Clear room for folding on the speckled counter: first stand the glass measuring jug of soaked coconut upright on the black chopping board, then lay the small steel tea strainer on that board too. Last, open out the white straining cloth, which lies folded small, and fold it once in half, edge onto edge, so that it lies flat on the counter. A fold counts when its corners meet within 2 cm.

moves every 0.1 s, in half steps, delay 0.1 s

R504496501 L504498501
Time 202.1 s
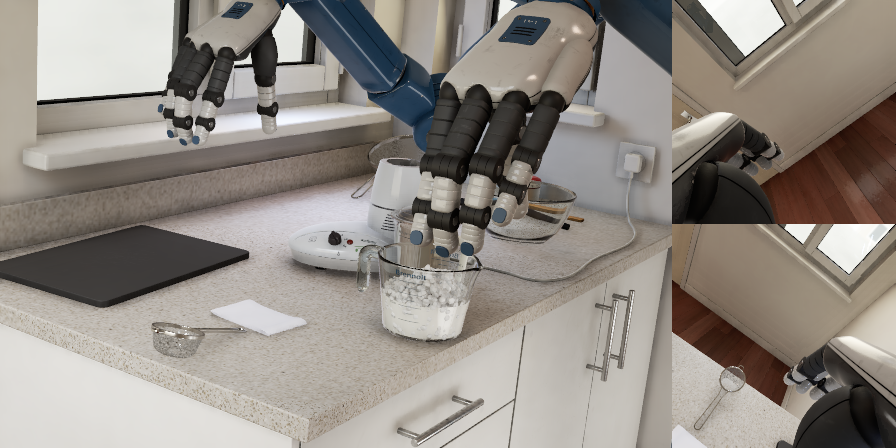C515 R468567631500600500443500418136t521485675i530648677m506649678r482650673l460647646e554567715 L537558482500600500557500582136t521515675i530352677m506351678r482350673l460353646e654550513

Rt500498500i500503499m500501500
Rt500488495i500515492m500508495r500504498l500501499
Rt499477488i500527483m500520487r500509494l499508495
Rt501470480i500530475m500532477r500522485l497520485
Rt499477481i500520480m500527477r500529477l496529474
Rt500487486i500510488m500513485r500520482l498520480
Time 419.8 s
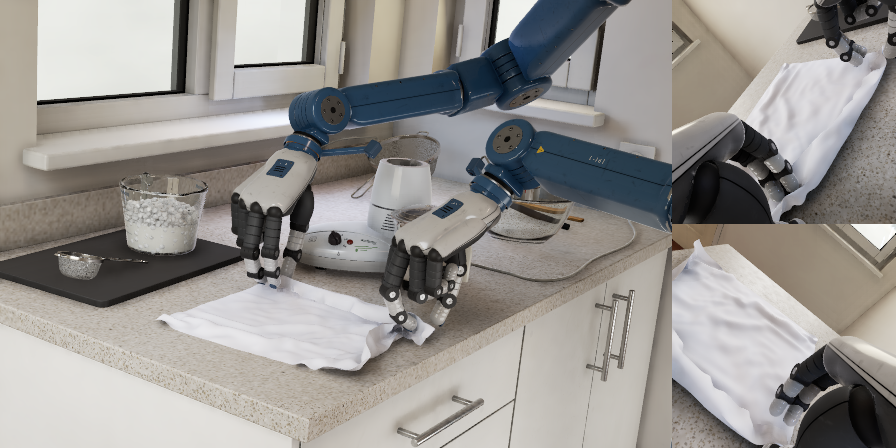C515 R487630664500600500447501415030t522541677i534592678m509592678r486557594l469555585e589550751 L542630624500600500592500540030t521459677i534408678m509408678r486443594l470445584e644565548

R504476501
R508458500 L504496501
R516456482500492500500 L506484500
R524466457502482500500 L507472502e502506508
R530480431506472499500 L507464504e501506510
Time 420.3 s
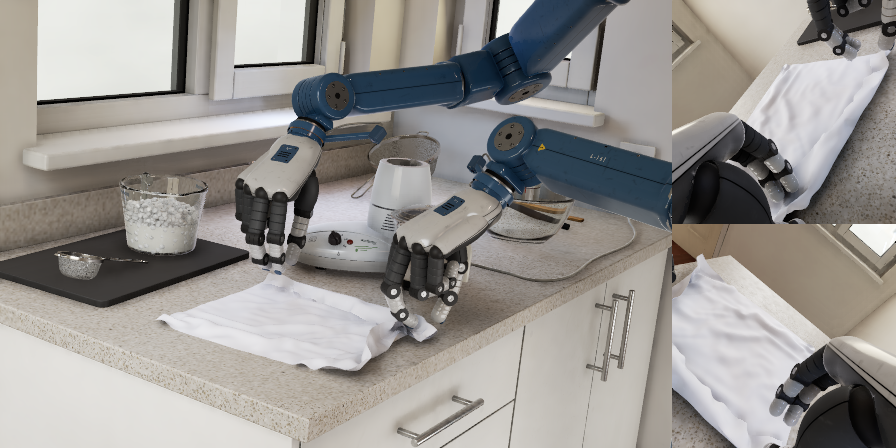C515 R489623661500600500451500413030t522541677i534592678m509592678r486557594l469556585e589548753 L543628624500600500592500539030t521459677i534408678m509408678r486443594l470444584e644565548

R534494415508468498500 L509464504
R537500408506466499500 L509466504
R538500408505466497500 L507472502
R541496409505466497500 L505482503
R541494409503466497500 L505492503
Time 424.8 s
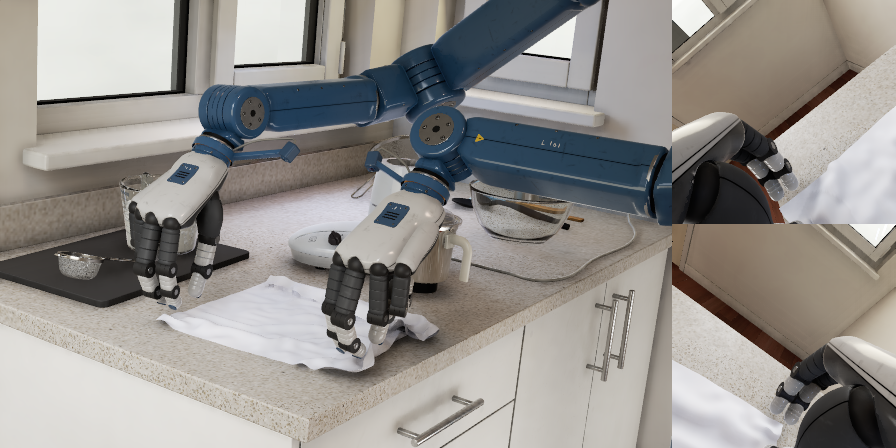C515 R454625616501600501443502418034t522539677i534594678m509594678r486557594l469556585e546555720 L519624579501600501561498579034t521461677i534406678m509406678r486443594l470444584e637555544

hold
hold
Le490488502
Le482472492
L502496501e478462485
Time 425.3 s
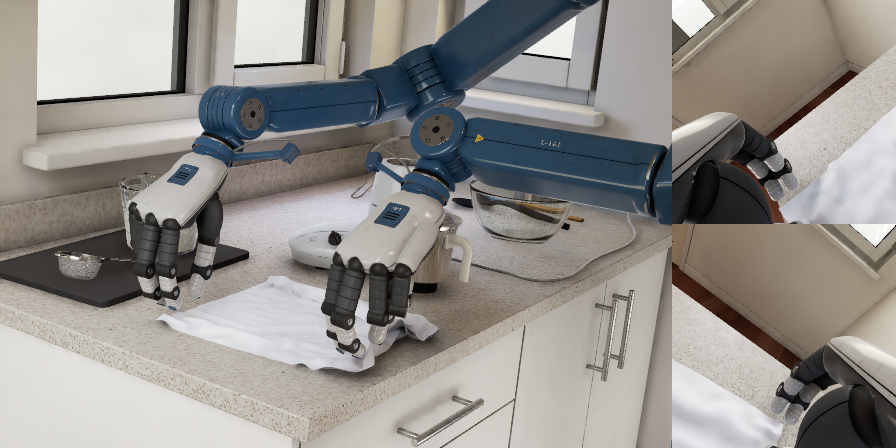C515 R454625616501600501443502418034t522539677i534594678m509594678r486557594l469556585e546555720 L519624579501600501561499579034t521461677i534406678m509406678r486443594l470444584e636555544

Le476460486
Le476460487
Le475458490
R502500501 L499500496t500498500i500502500m500502500e474458494
R504510501 L489508482500494500500t500496500i500501500r500500499e475466506
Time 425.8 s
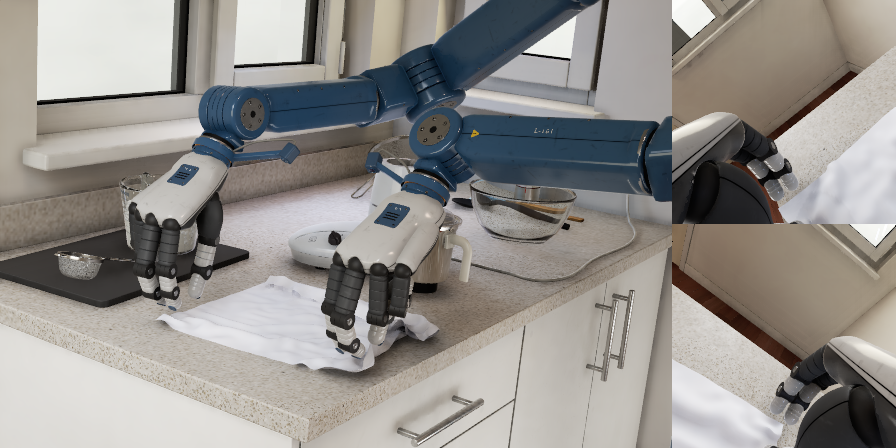C515 R454625616501600501443502418034t522539677i534594678m509594678r486557594l469556585e546555720 L519624579500600501561499579034t521461677i534406678m509406678r486443594l470444584e631545538

R504520501 L483518473500490500500t500499500m500501500r500499500e480486519
R502524501 L489526480i500501500
R500520502 L496528493500498500500t500501500r500500501
R504514501 L502524500
R504508501 L504516501
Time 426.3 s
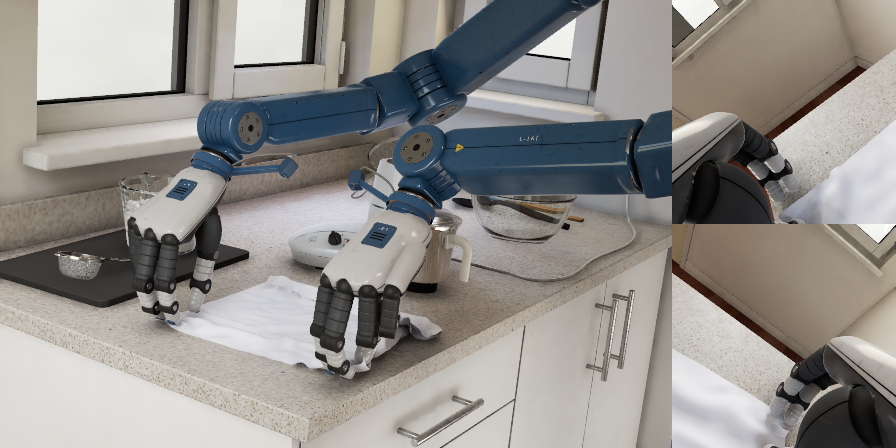C515 R454631616501600501443502418034t522539677i534594678m509594678r486557594l469556585e547557719 L516631575501600501557499582030t521459677i534408678m509407678r486443594l470444584e628542541

L502506500
hold
hold
hold
Lt500499500i500499500
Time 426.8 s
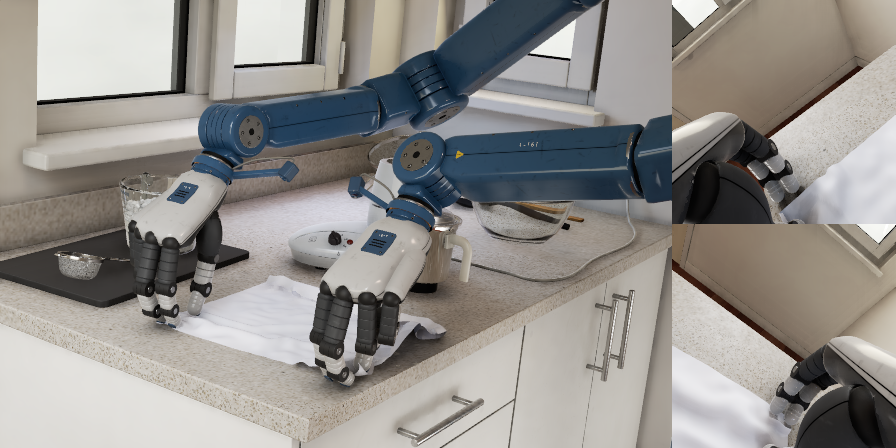C515 R454632616501600501443501418034t522539677i534594678m509594678r486557594l469556585e547558718 L516632575501600501557499582030t521460677i534409678m509407678r486443594l470444584e628543542

hold
Li500498501
Ri500500501 Li500499501
hold
hold
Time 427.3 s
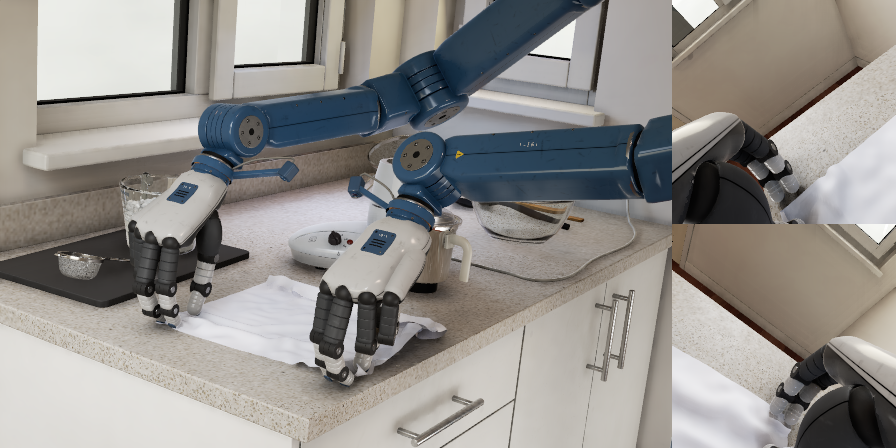C515 R454632616501600501443501418034t522539677i534594678m509594678r486557594l469556585e547558719 L515632575501600501557499582030t521459677i533409678m509407678r486443594l470444584e628543542

hold
hold
R504500501t500501500i500497500m500499500 L507500502t500499500i500501500m500501500
R505502503t500505500i500493499m500495500 L508500506t500495500i500505500m500505500
L510500508i500506500
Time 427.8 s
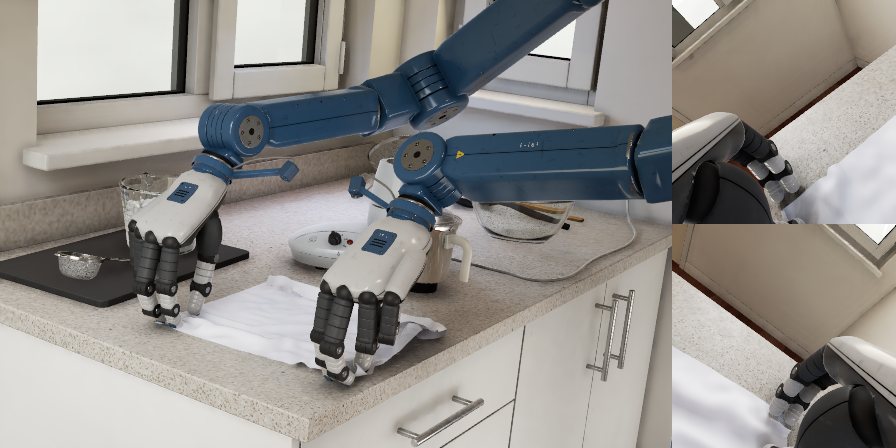C515 R454632616501600501443501418032t522540677i534592678m509593678r486557594l469556585e547558719 L516632575500600500557499582029t521458677i534408678m509408678r486443594l470444584e628543542

R505500505t500504500i500494500m500495500 L511500510t500495500i500507500m500505500
R505500505t500504500m500495500 L508500508t500496500i500507499m500505500
Rt499504500i500496500m500495500 L509500510t500496500i500507499m500505500
Rt499504500i500495500m500495500 L509500510t500496500i500506500m500505500
Rt500504500i500495500m500495500 L508498508t500497500i500504500m500505500
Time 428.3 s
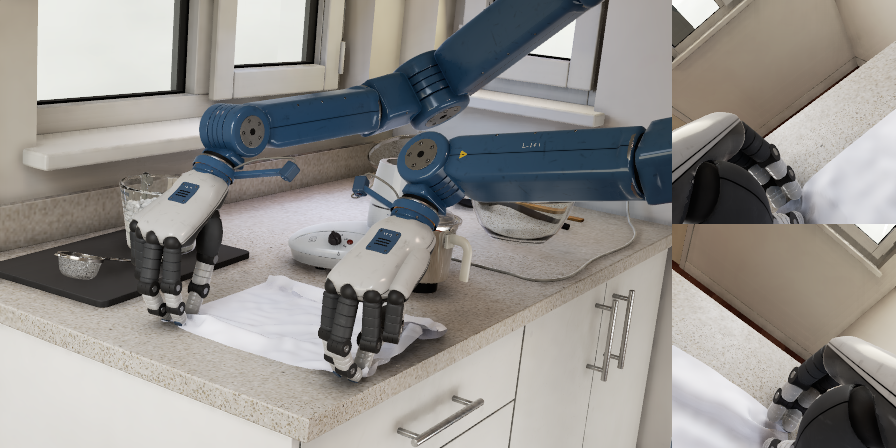C515 R455632617501600501443501418017t522546677i534584678m509585678r486557594l469556585e547558719 L517632576500600500557499582012t521450676i534418678m509416678r486443594l470444584e629544542

Rt500505500i500495500m500495500 Lt500497500i500505500m500505500
Rt500505500i500495500m500495500 Lt500496500i500506500m500505500
Rt500505500i500495500m500495500 Lt500496500i500506500m500505500
Rt500505500i500495500m500495500 Lt500496500i500507499m500505500
Rt500505500i500494500m500495500 Lt500496500m500506500
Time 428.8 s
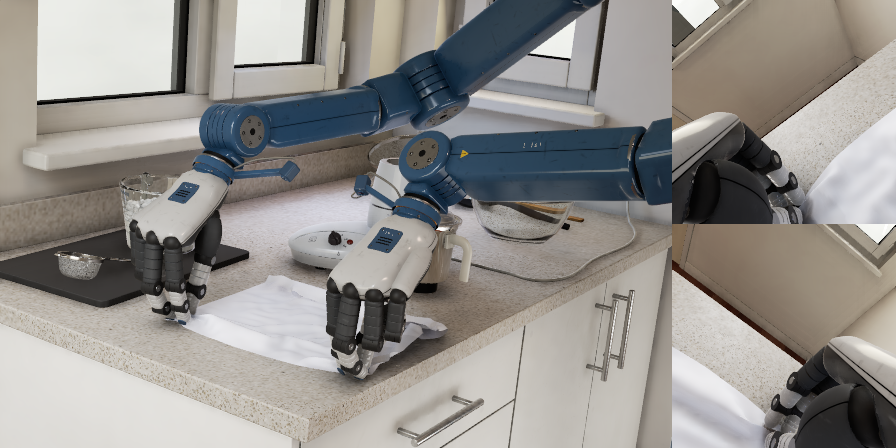C515 R455632617501600501443501418000t521554677i534575678m509576678r486557594l469556585e547558719 L518632577501600501557499582000t521444677i534427679m509425678r486443594l470444584e629544542

Rt500505500i500495500m500495500 Lt500496500m500505500
Rt500505500m500495500 Lt500495500
R504500501t500506499 Lt500493500
Rt500505498i499497499m499497498l501500499 Lt500496499i499501500
Rt500510496i498495498m499495497r500501497l501500497 Lt500491497i498504499m499505497r500500498l501500499
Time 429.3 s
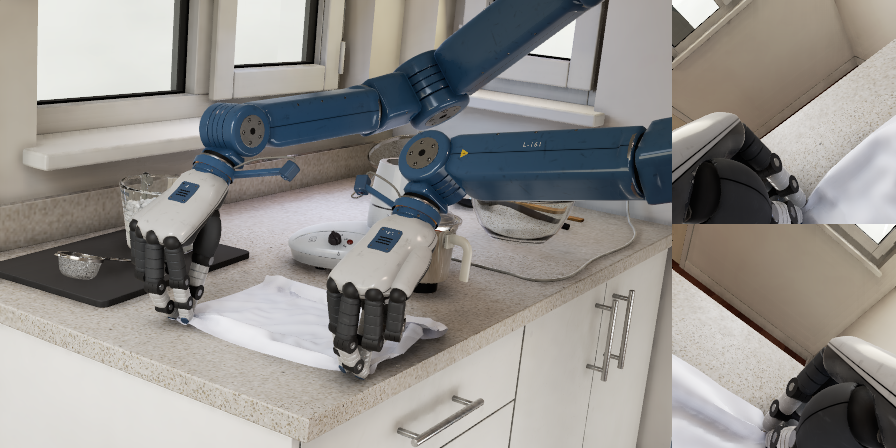C515 R455632617501600501443501418000t521557678i534571678m509572679r486557594l469556585e547557719 L518632577501600501557499582000t521442678i535429678m509428679r486443594l470444584e629544542

Rt501512496i498494498m499494497r500500496l501501496 Lt501488495i498506498m499507496r500500496l501499496
Rr500500496l501501496 Lr500500496
Rr500500496l501501496 Lt501488496r500500496l501499496
Rr500500496l501501497 Lr500500496l501499497
Rr500501496l500501497 Lr500500496l500499497
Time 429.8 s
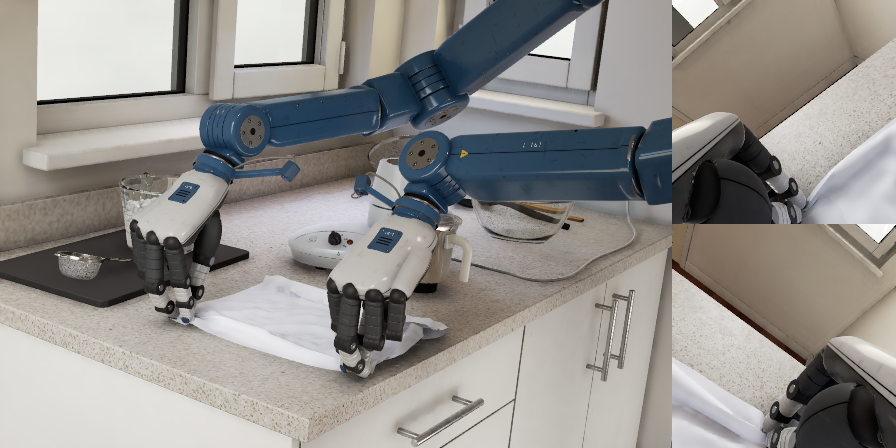C515 R455632617501600501443502418000t521557677i534569678m509572679r486557589l470557580e547557719 L518632578501600501557499582000t521442677i534431678m509430678r486443589l470443580e629544542

Rr500501496l500501497 Lr499499496l500500497
Rr500501496l500501497 Lr499499496l500499497
Rr500501496l500501497 Lr500499496l500499497
Rl500501497 Lr500499496l500499497
Rr499502498 Lr500499497
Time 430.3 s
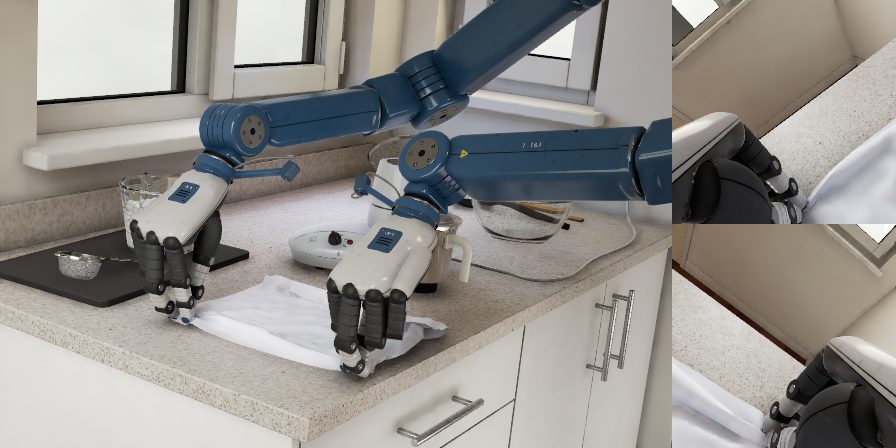C515 R455632617501600501443502418000t521557677i534569678m509572678r486559582l469559574e547557719 L518632578501600501557499582000t521442677i534431678m509430678r486442582l469442574e629544542

Rr499502498 Lr499498498l500499498
Ll500499499
Rr500502499 Lr499498499
Lr500498499
hold
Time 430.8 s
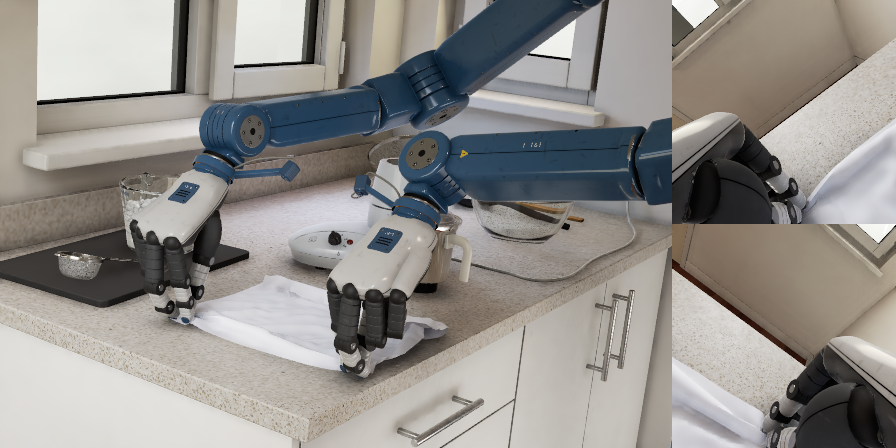C515 R455632617501600501443502418000t521557677i534569678m509572678r486561580l469559572e547557719 L518632578501600501557499582000t521442677i534431678m509430678r485440579l469440572e629544542

hold
hold
hold
hold
hold
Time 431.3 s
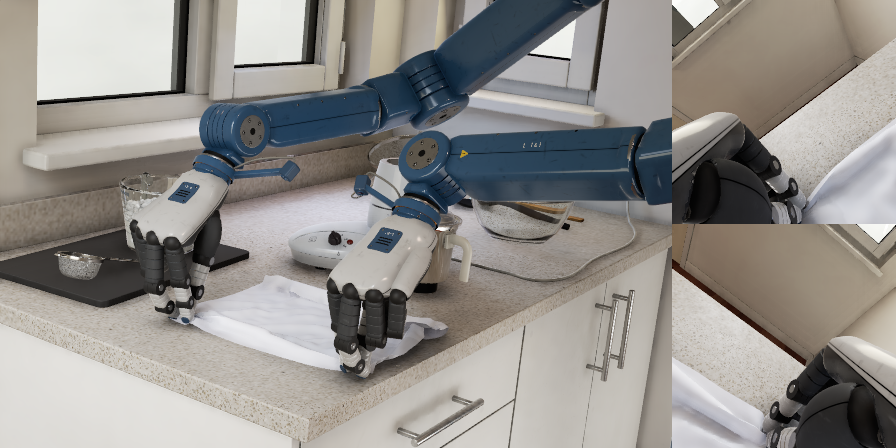C515 R455632617501600501443502418000t521557677i534569678m509572678r486561579l469559572e547557719 L518632578501600501557499582000t521442677i534431678m509430678r486439579l469440572e629544542

hold
hold
hold
hold
hold
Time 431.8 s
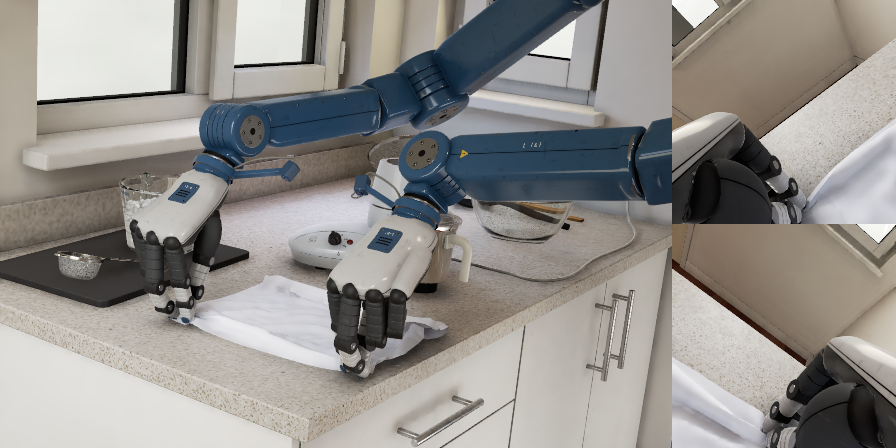C515 R455632617501600501443502418000t521557677i534569678m509572678r486561579l469559572e547557719 L518632578501600501557499582000t521442677i534431678m509430678r486439579l469440572e629544542

hold
hold
hold
hold
hold
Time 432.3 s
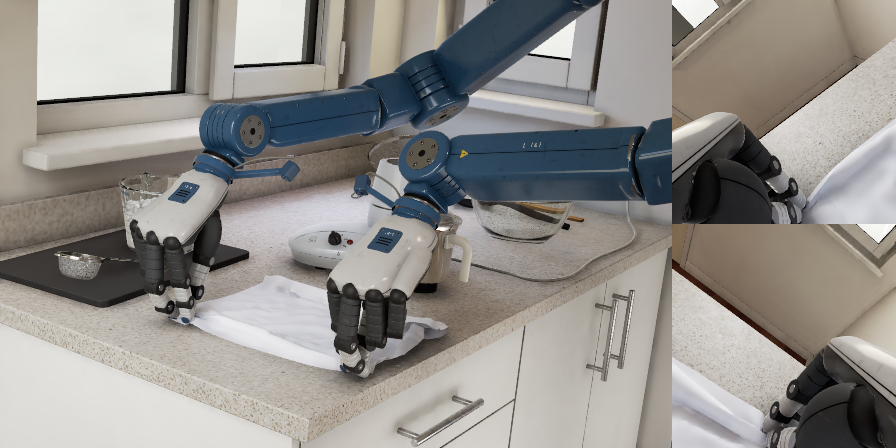C515 R455632617501600501443502418000t521557677i534569678m509572678r486561579l469559572e547557719 L518632578501600501557499582000t521442677i534431678m509430678r486439579l469440572e629544542

hold
hold
R504492501 L502492501
R504484501 L502482501e500504508
R505474503 L505472503e506514509
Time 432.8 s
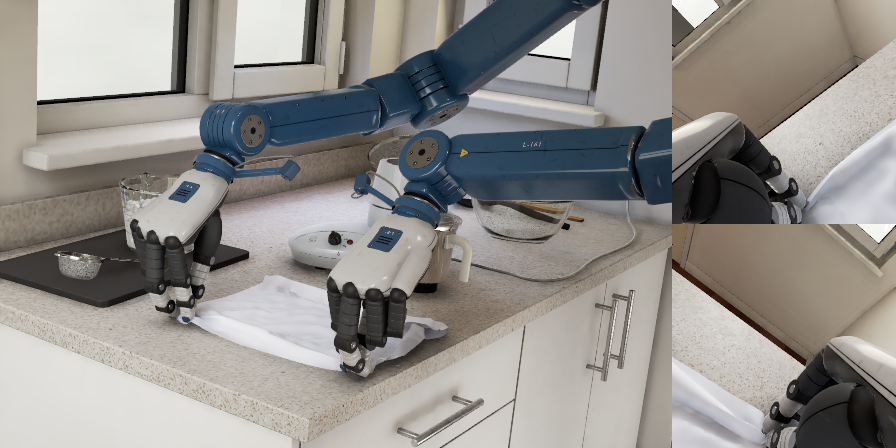C515 R455631617501600501443502418000t521559677i533568678m509571678r486561579l469559572e547557719 L518631578501600501557499582000t521442677i534431678m509430678r486439579l469440572e629544542

R505468505 L508470506e509520510
R508466506m500496498 L508470508e505516511
R508472506 L506472507e503512512
R505482503 L505482505500500500500
Rt500501500i500503500m500503500r500498503l501499503
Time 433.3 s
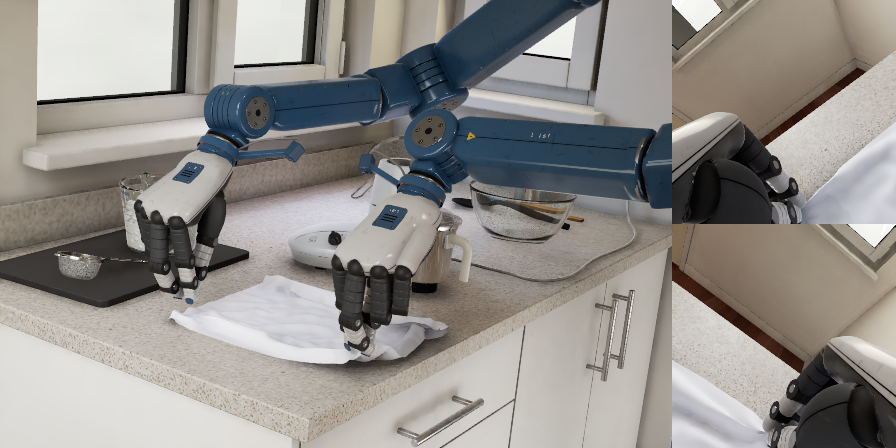C515 R456625618501600501443501418000t521559677i534570678m509570678r486561579l469559572e547555722 L519624579501600501557499582000t521442677i534431678m509430678r486439579l469440572e632548542

Rr500497507l501497506
Rt500501500i500503500r500497509l501497508
Ri500503500r500498508l501498507
Rr500499506l500499505
Rl500500503
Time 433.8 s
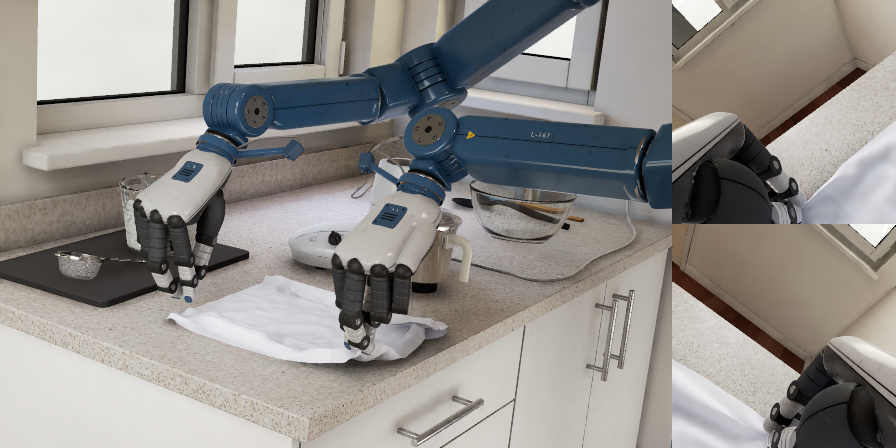C515 R456625618501600501443502418000t520558677i533569678m509573678r486557590l470555582e547554722 L519624579501600501557499582000t521442677i534431678m509430678r486439579l469440572e632548542

Rr500500502
hold
Rr500500501
Rl500500501
hold
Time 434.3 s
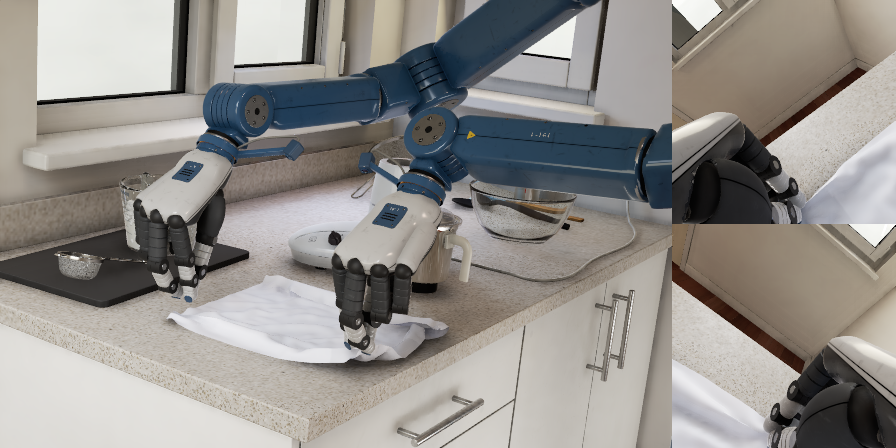C515 R456625618501600501443502418000t520558677i533569678m509573678r486557593l470556584e547554722 L519624579501600501557499582000t521442677i534431678m509430678r486439579l469440572e632548542

hold
Rl501500500
hold
hold
hold
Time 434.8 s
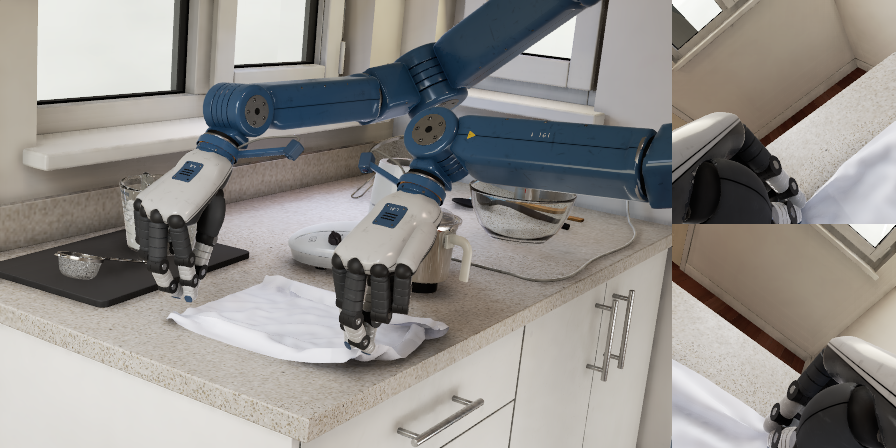C515 R456625618501600501443502418000t520558677i533569678m509573678r486557594l470556585e547554722 L519624579501600501557499582000t521442677i534431678m509430678r486439579l469440572e632548542

hold
hold
hold
hold
hold
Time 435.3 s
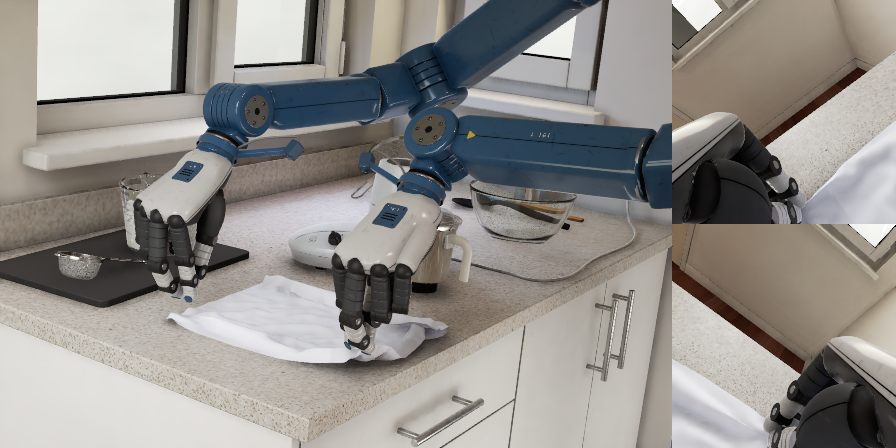C515 R456625618501600501443502418000t520558677i533569678m509573678r486557594l470556585e547554722 L519624579501600501557499582000t521442677i534431678m509430678r486439579l469440572e632548542

hold
hold
hold
hold
hold
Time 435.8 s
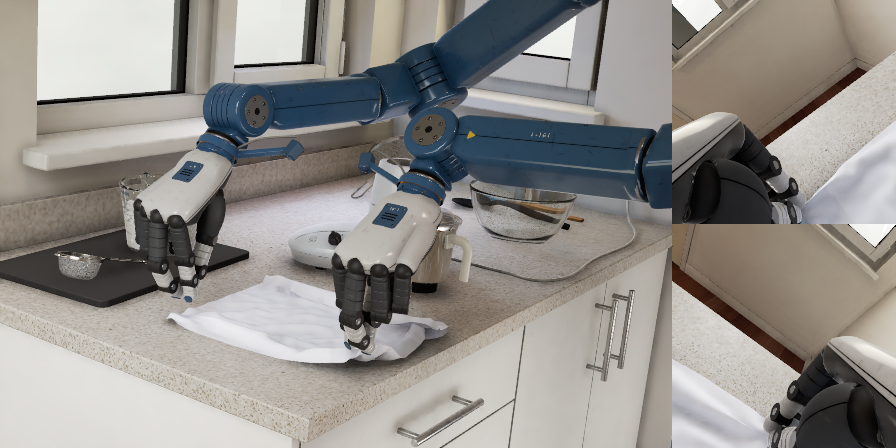C515 R456625618501600501443502418000t520558677i533569678m509573678r486557594l470556585e547554722 L519624579501600501557499582000t521442677i534431678m509430678r486439579l469440572e632548542

hold
hold
hold
hold
hold
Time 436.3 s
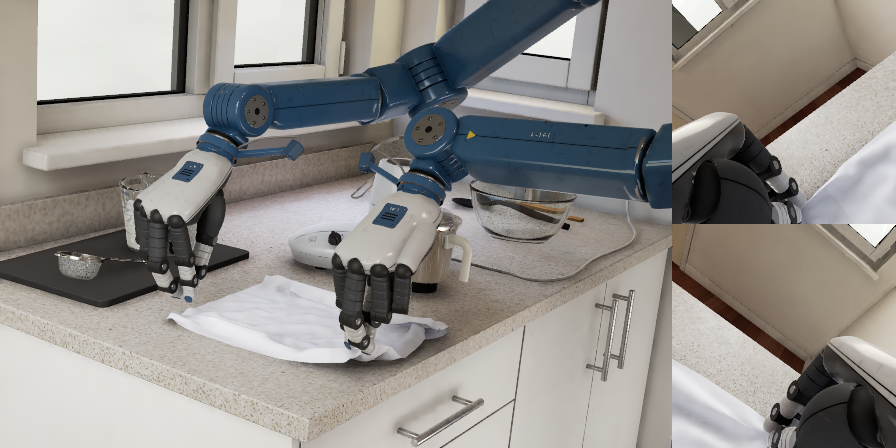C515 R456625618501600501443502418000t520558677i533569678m509573678r486557594l470556585e547554722 L519624579501600501557499582000t521442677i534431678m509430678r486439579l469440572e632548542

hold
hold
hold
hold
hold
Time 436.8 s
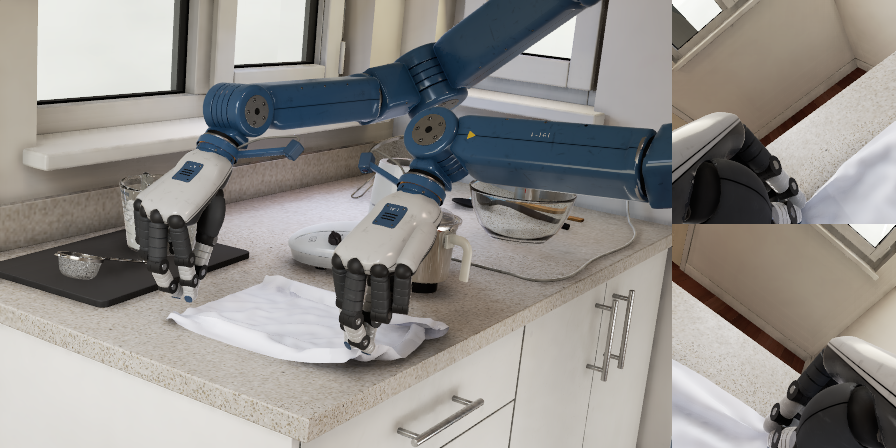C515 R456625618501600501443502418000t520558677i533569678m509573678r486557594l470556585e547554722 L519624579501600501557499582000t521442677i534431678m509430678r486439579l469440572e632548542

hold
hold
hold
hold
hold
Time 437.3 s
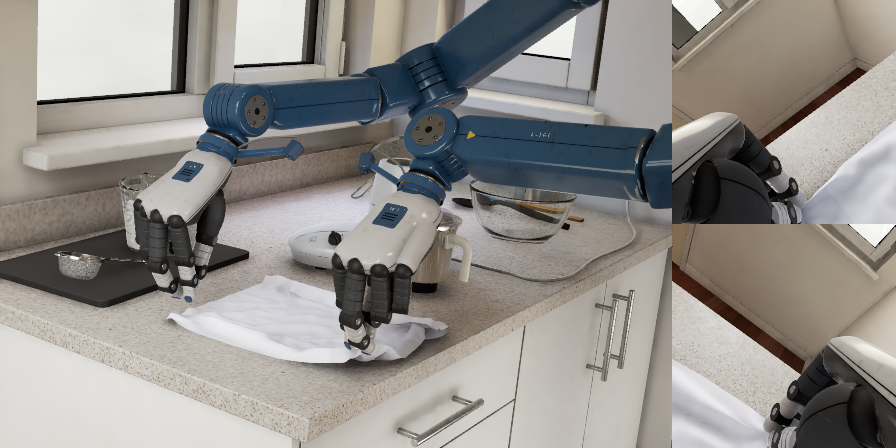C515 R456625618501600501443502418000t520558677i533569678m509573678r486557594l470556585e547554722 L519624579501600501557499582000t521442677i534431678m509430678r486439579l469440572e632548542

hold
hold
hold
hold
hold
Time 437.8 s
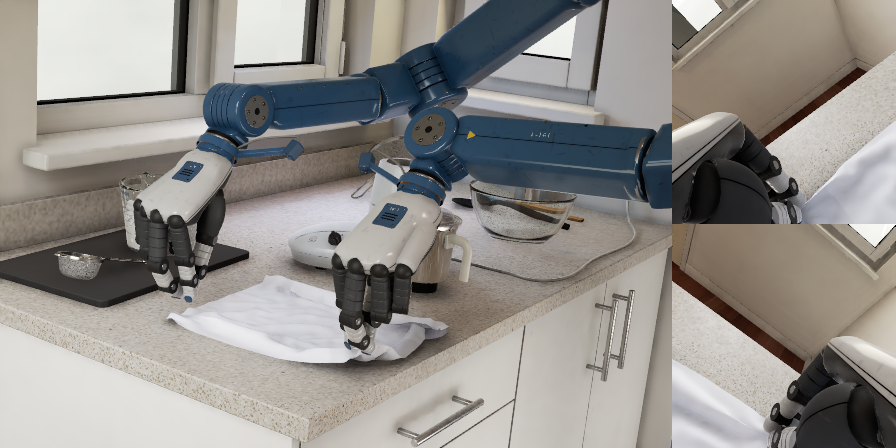C515 R456625618501600501443502418000t520558677i533569678m509573678r486557594l470556585e547554722 L519624579501600501557499582000t521442677i534431678m509430678r486439579l469440572e632548542

hold
hold
hold
hold
hold
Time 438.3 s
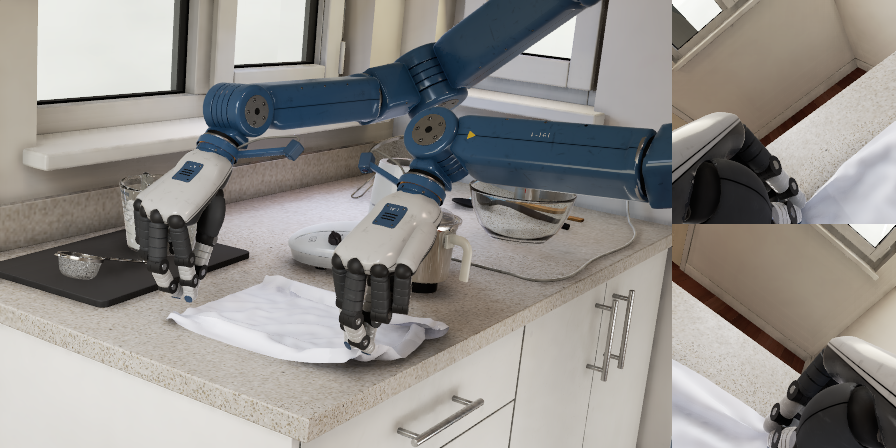C515 R456625618501600501443502418000t520558677i533569678m509573678r486557594l470556585e547554722 L519624579501600501557499582000t521442677i534431678m509430678r486439579l469440572e632548542

hold
hold
hold
hold
hold
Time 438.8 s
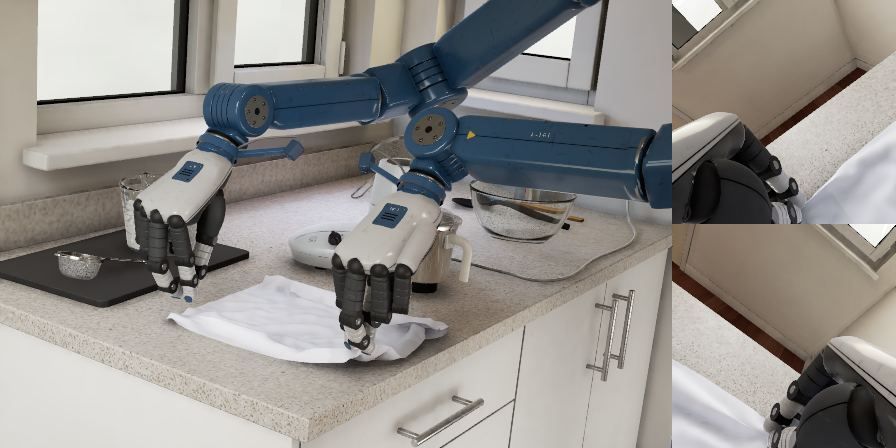C515 R456625618501600501443502418000t520558677i533569678m509573678r486557594l470556585e547554722 L519624579501600501557499582000t521442677i534431678m509430678r486439579l469440572e632548542

hold
hold
hold
hold
hold
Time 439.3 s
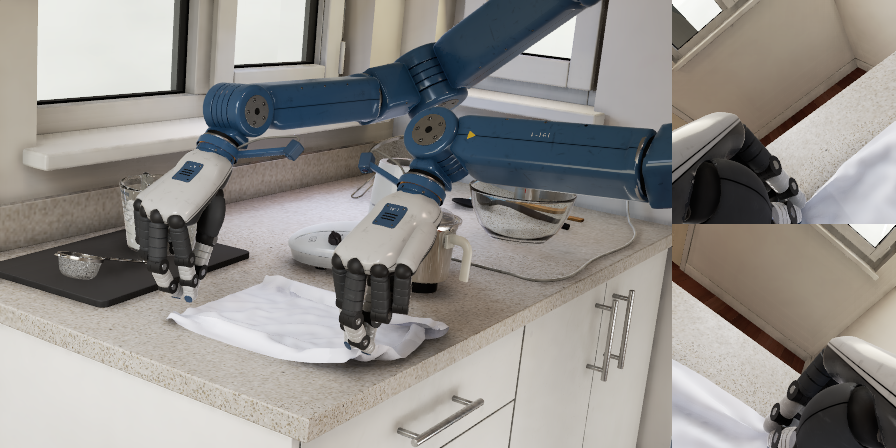C515 R456625618501600501443502418000t520558677i533569678m509573678r486557594l470556585e547554722 L519624579501600501557499582000t521442677i534431678m509430678r486439579l469440572e632548542

hold
hold
hold
hold
hold
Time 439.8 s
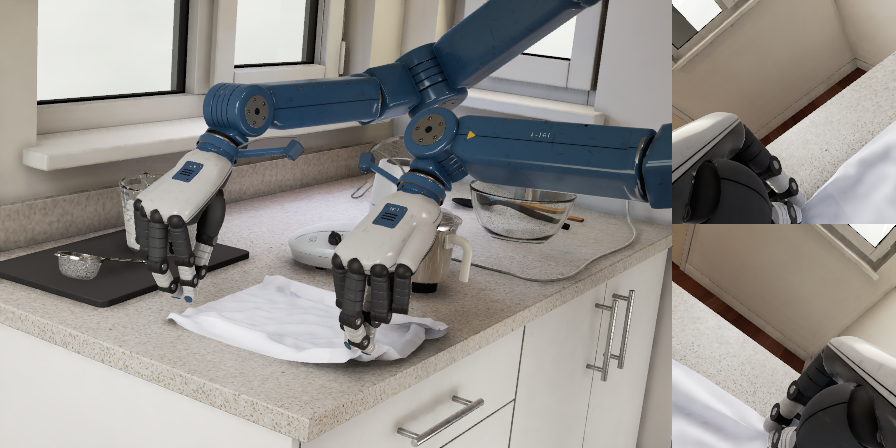C515 R456625618501600501443502418000t520558677i533569678m509573678r486557594l470556585e547554722 L519624579501600501557499582000t521442677i534431678m509430678r486439579l469440572e632548542

hold
hold
hold
hold
hold
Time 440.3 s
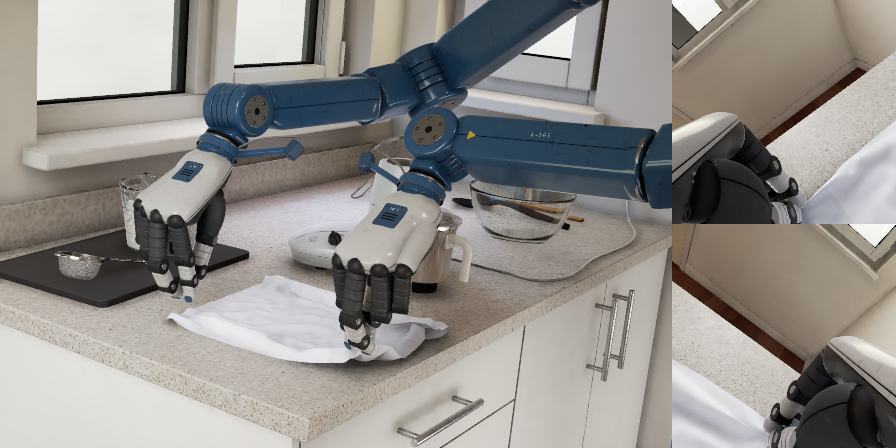C515 R456625618501600501443502418000t520558677i533569678m509573678r486557594l470556585e547554722 L519624579501600501557499582000t521442677i534431678m509430678r486439579l469440572e632548542

hold
hold
hold
hold
hold
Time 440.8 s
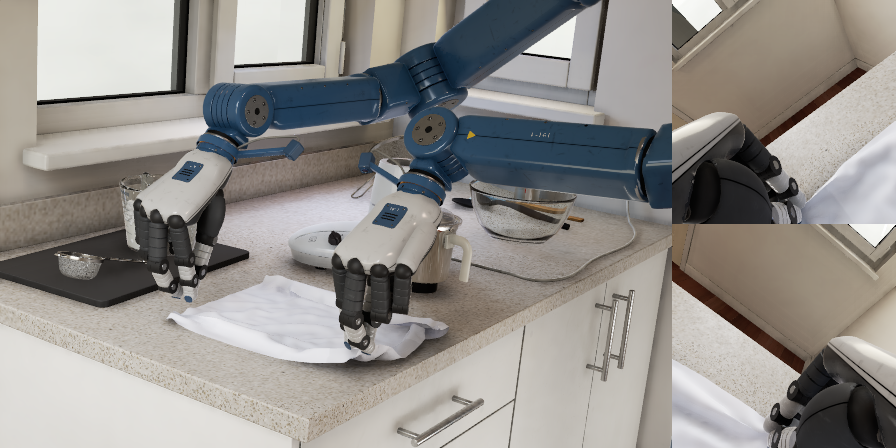C515 R456625618501600501443502418000t520558677i533569678m509573678r486557594l470556585e547554722 L519624579501600501557499582000t521442677i534431678m509430678r486439579l469440572e632548542

hold
hold
hold
hold
hold
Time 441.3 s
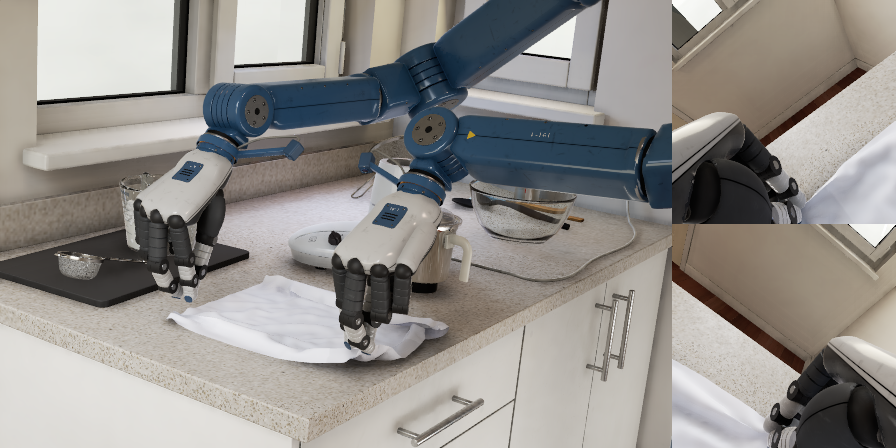C515 R456625618501600501443502418000t520558677i533569678m509573678r486557594l470556585e547554722 L519624579501600501557499582000t521442677i534431678m509430678r486439579l469440572e632548542

hold
hold
hold
hold
hold
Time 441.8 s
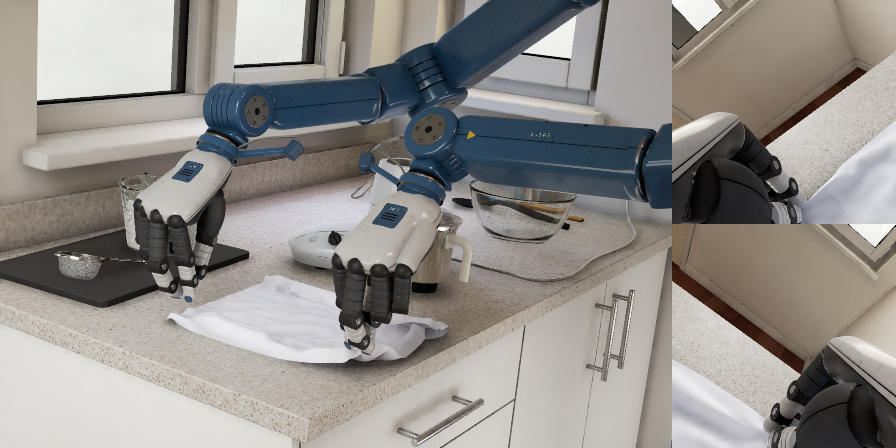C515 R456625618501600501443502418000t520558677i533569678m509573678r486557594l470556585e547554722 L519624579501600501557499582000t521442677i534431678m509430678r486439579l469440572e632548542

hold
hold
hold
hold
hold
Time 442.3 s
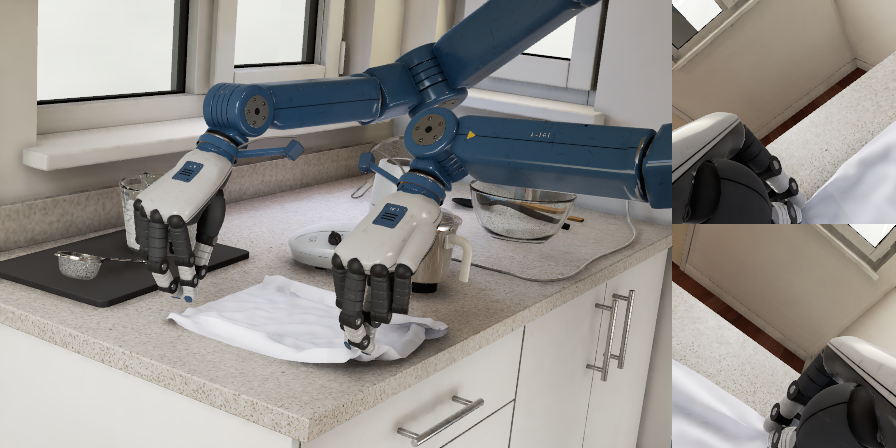C515 R456625618501600501443502418000t520558677i533569678m509573678r486557594l470556585e547554722 L519624579501600501557499582000t521442677i534431678m509430678r486439579l469440572e632548542

hold
hold
hold
hold
hold
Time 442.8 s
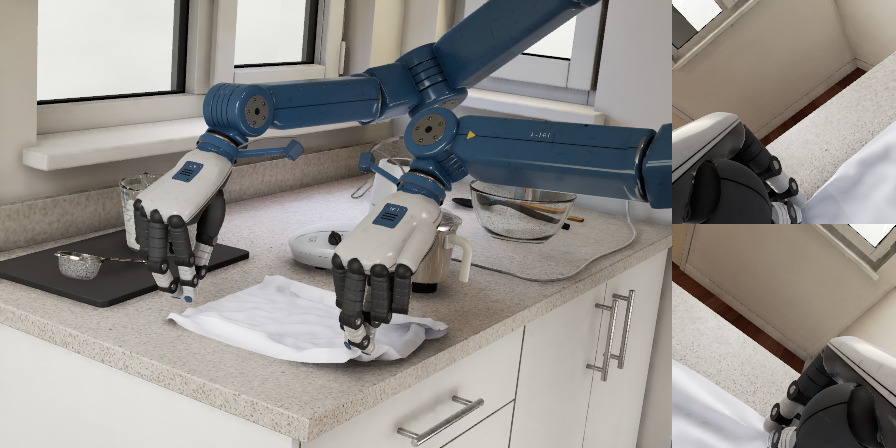C515 R456625618501600501443502418000t520558677i533569678m509573678r486557594l470556585e547554722 L519624579501600501557499582000t521442677i534431678m509430678r486439579l469440572e632548542

hold
hold
hold
hold
hold
